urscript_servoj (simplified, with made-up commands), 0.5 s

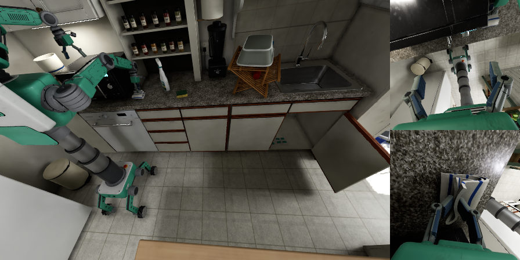R joints 96 -9 -14 40 16 -80 88, 604 -243 915, -38 -1 -92, -92 0 38, 6. L joints 152 -10 36 77 -9 -75 39, 474 -3 1290, 0 0 -100, 0 -100 0, 116. Torso joints 413. Base. Camera -467 -941 1581, 65 14 -75, 8 -99 -12
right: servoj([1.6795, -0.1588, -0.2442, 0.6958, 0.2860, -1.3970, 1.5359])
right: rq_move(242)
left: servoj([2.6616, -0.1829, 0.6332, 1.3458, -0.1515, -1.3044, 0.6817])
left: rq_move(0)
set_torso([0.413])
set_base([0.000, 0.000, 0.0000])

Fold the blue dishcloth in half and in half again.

right: servoj([1.6857, -0.1602, -0.2431, 0.7088, 0.2870, -1.3932, 1.5335])
right: rq_move(255)
set_base([0.000, 0.000, 0.0002])
